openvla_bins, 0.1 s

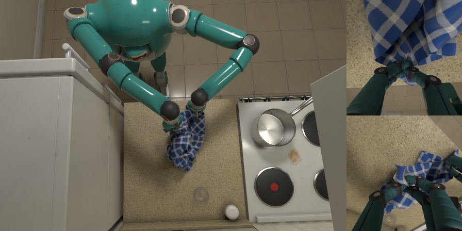R -3 52 1034, 4 29 96, 75 -64 16, 0, tips 0 -2 144, 12 10 144, -12 4 147. L 112 -31 1161, 1 18 98, -100 -8 2, 0, tips 0 5 145, 12 5 144, -12 -5 146. Camera 1152, -1 -19 -98

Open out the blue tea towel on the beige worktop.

128 128 128 128 128 128 0 128 128 128 128 128 128 128 128 128 129 127 124 128 128 128 0 128 128 128 128 128 128 128 128 128
